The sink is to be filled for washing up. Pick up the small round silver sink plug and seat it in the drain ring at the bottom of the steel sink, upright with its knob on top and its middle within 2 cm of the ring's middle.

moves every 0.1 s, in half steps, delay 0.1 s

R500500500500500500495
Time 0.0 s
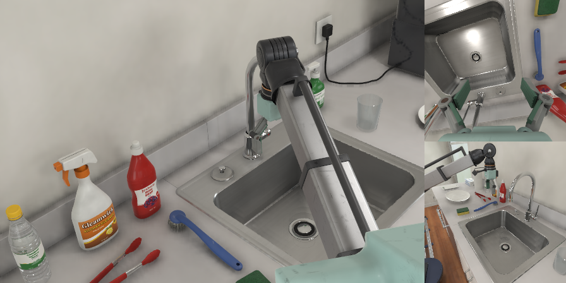C535 R526680503500600500414500449096e531633481

R492506509
R484516522500500500487
R468532543
R457546561500500500490
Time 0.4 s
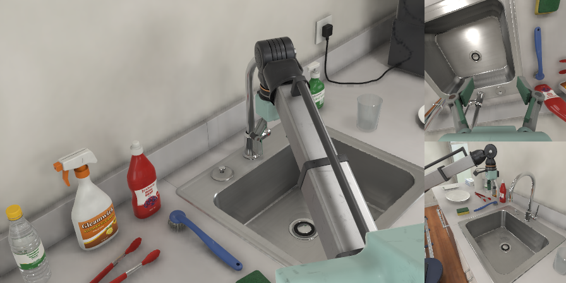C535 R524682506500600500414500449083e529635483

R444558578
R436564586500500500490
R431568592
R431570592500500500490
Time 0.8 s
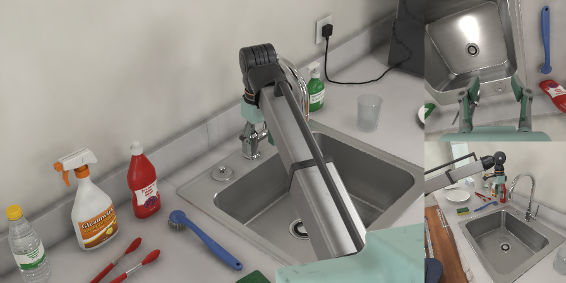C535 R515691517500600500414500449063e523641493

R433574592
R433574592502500500494
R434576588
R438578587
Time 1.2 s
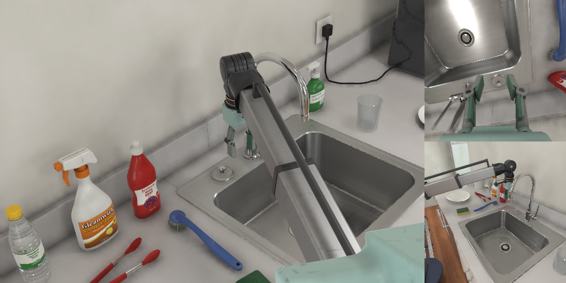C535 R504703532501600500414500449048e513650507

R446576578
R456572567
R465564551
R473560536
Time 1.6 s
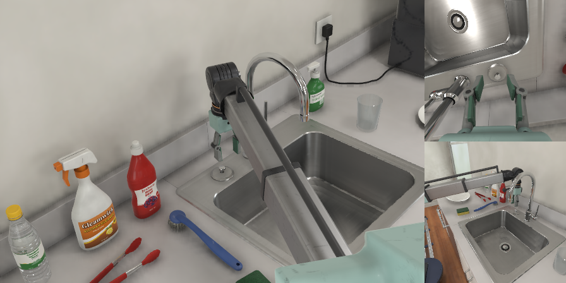C535 R496715545501600500414501449048e504661520

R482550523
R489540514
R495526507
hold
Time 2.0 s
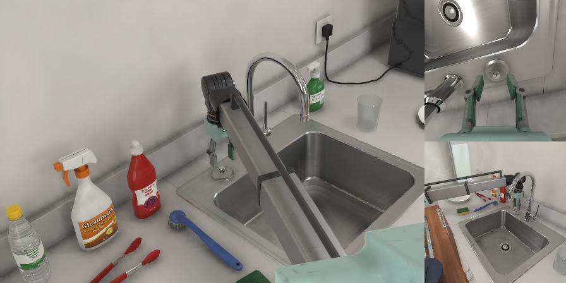C535 R493723549500600500414501449048e501670525

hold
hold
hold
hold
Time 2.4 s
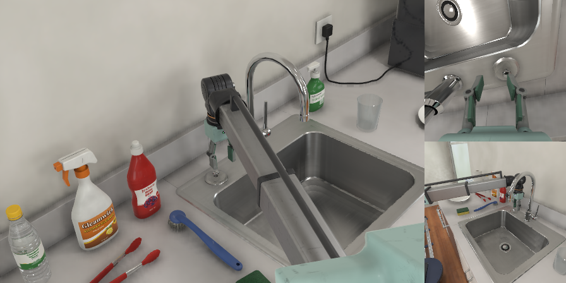C535 R493724549500600501414501449048e501670525

hold
R496500497
R484500485
R470498472
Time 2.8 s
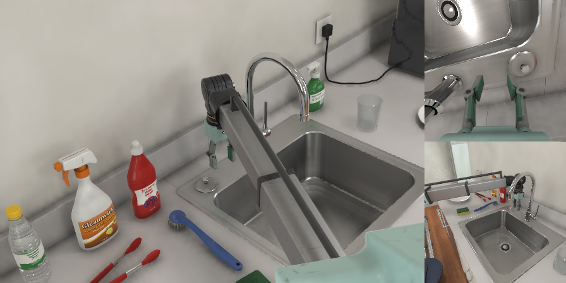C535 R492724548500600501414501449048e500670525

R460498461
R459500458
R464500463
R472500473
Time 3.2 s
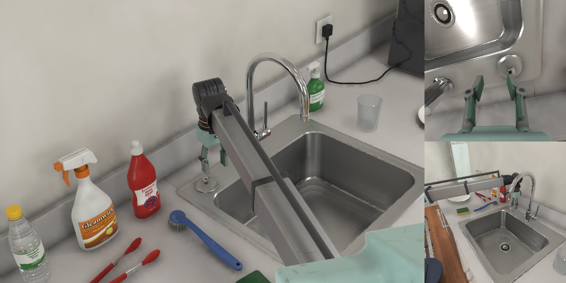C535 R486724542500600501414501448048e494670519

R484500485
hold
hold
hold
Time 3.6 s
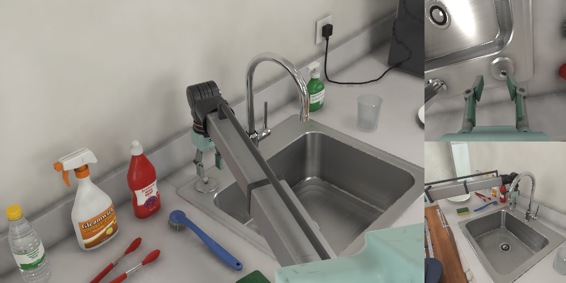C535 R484724540500600501414501449048e493670517

hold
R493504493
R488510488
R484518487
R486524489500500500495
R491526494
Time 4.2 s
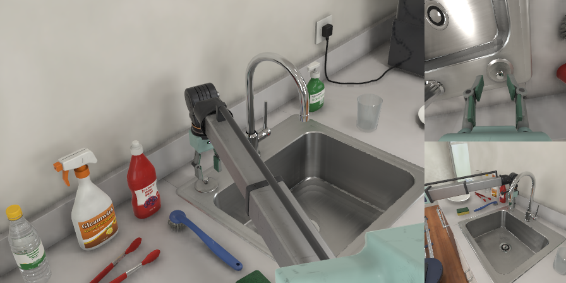C535 R482726538500600501414501449047e491673515

R495528495498500500491
R498522498
R500516498
R500508500
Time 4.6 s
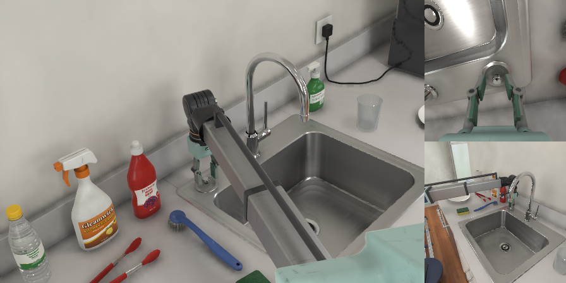C535 R481730538500600500414500449039e490676515

hold
R500502500500500500461
hold
hold
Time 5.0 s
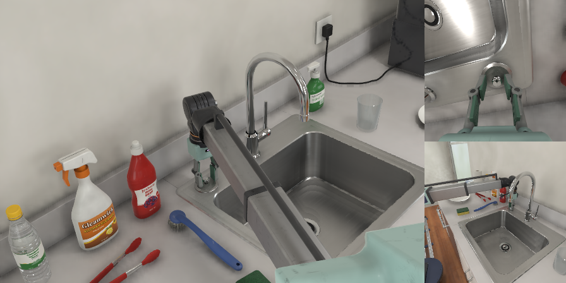C535 R481731538500600500414500449019e490676515

hold
R502494500
R500482500
R500464500
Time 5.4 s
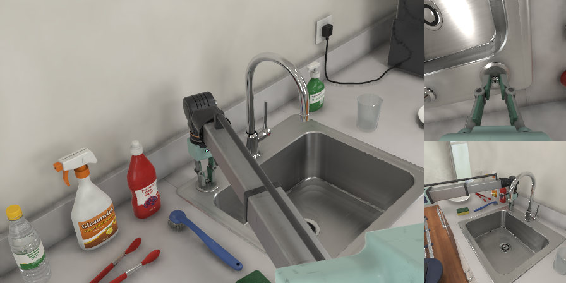C535 R481730538500600500414500449018e491676515

R500448498
R500450498
R502468498
hold
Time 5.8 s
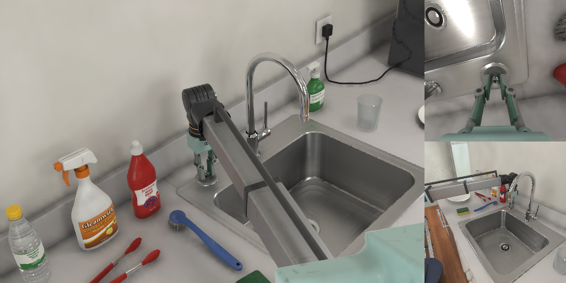C535 R481723537500600500414500449018e491669515

hold
hold
R516498489
R536496478
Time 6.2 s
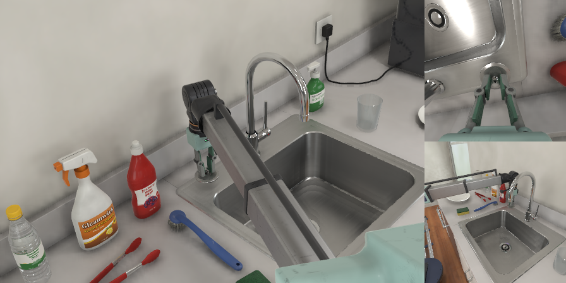C535 R481722537500600500414500449018e491669515

R566498461
R584502448
R597518434
R600534426
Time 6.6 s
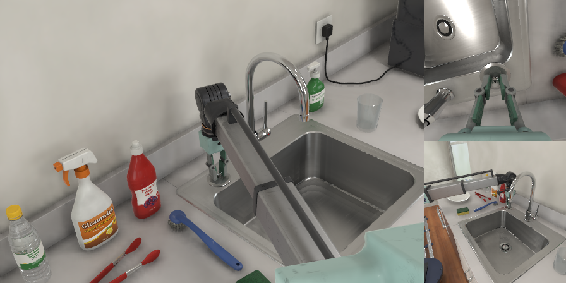C535 R494722530500600500414500449018e502669507

R593556423500500500500
R586572424
R579586429
R578596438
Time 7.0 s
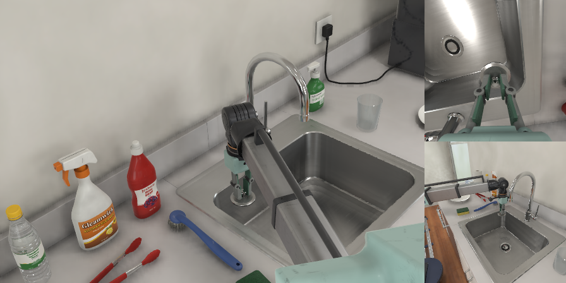C535 R507731519500600500414500449018e513676497

R581602455
R586602474
R591596500
R597588525
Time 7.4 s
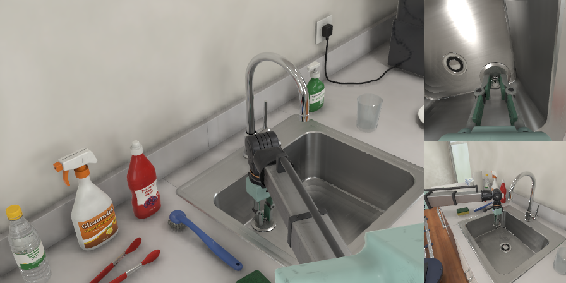C535 R522749512500600500414500449018e528693488

R599578550
R596568566
R591560575
R582550577
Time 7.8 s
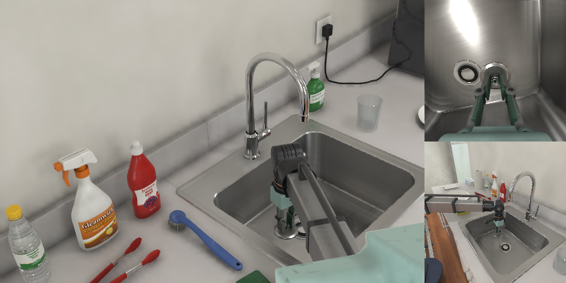C535 R538761521500600500414500449018e542704497

R569540571
R556532561
R543526544
R529522531
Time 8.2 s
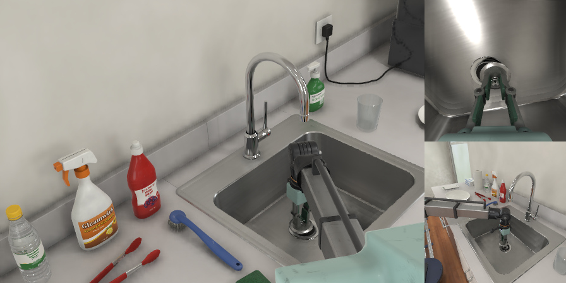C535 R547767531500600500414500449018e549708505

R517520519
R507516509
hold
R500504500
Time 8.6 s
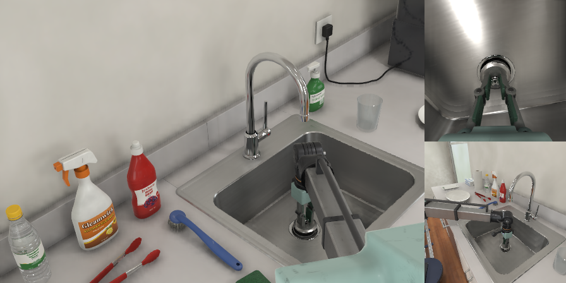C535 R550771534500600500414500449018e552712509

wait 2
R500502500
R498506502
R497510506
R497512506
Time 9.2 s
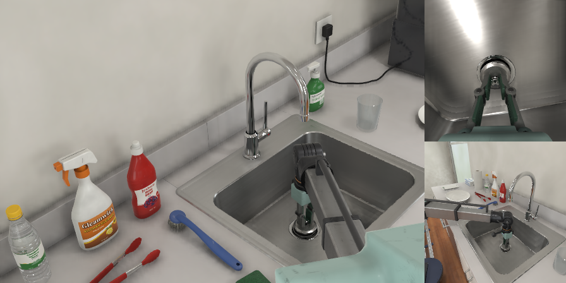C535 R550771534500600500414500449018e552713510

R499514504
R500514500
R500514498
R498516500
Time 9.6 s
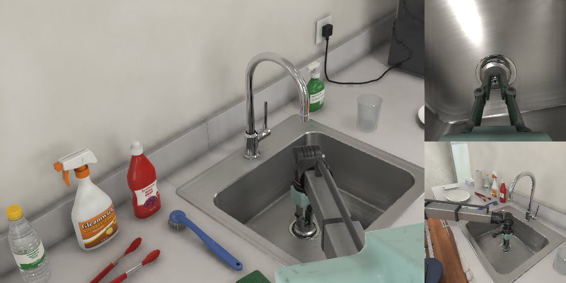C535 R549774535500600500414500449018e552714510

R498516500
R500500500
hold
hold
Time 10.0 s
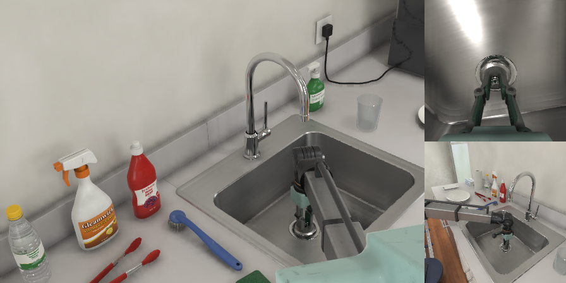C535 R549774535500600500414500449018e552715510

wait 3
R498500500500500500525
hold
hold
R500500500
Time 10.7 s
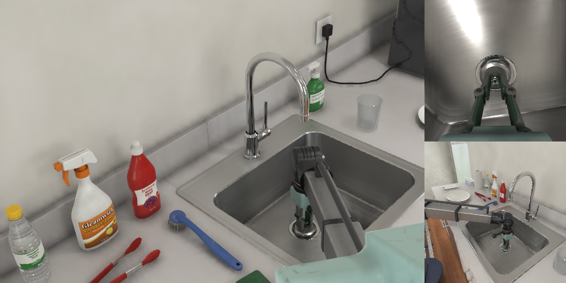C535 R549774535500600500414500449023e552715510

hold
hold
R500490498500500500509
R500470498
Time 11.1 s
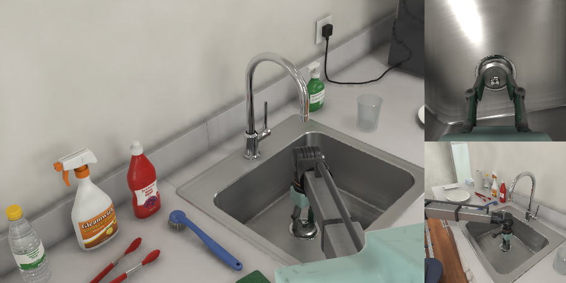C535 R549774535500600500414500449047e552714510

R495452481500500500509
R491442448
R482438416500500500508
R476436394
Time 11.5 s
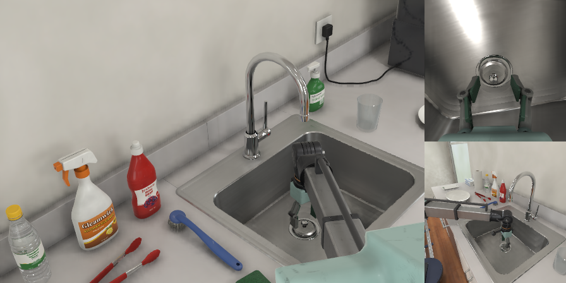C535 R548766530500600500414500449065e551707503

R468424395500500500509
R461408408
R458394426500500500508
R457384442
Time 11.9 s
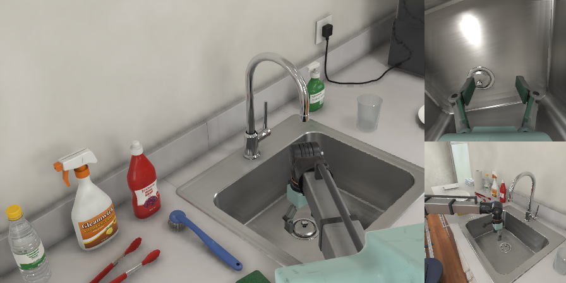C535 R544756515500600500414500449079e547699491

R459384454500500500509
R463390467
R468404476
R472418485
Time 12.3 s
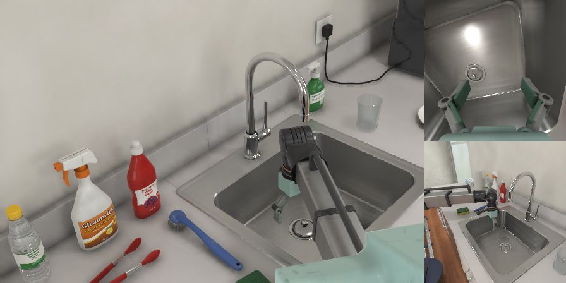C535 R538737507500600501414501449096e542682482

R479438490
R489462496
hold
hold
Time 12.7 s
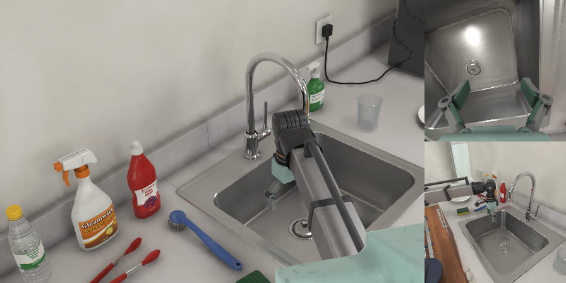C535 R534725505501600501414501449096e538673480

hold
hold
hold
hold
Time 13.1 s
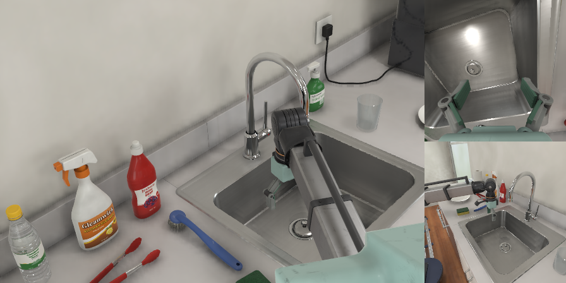C535 R533725505500600500414501449096e538672480

hold
hold
hold
hold
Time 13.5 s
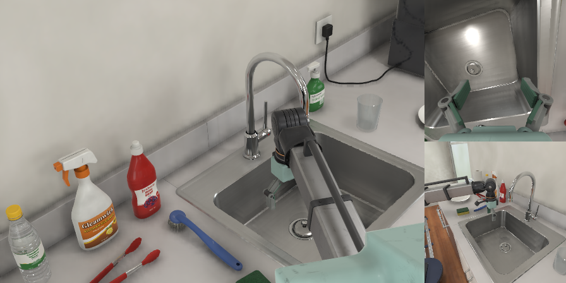C535 R534725505500600500414501449096e538672480

done
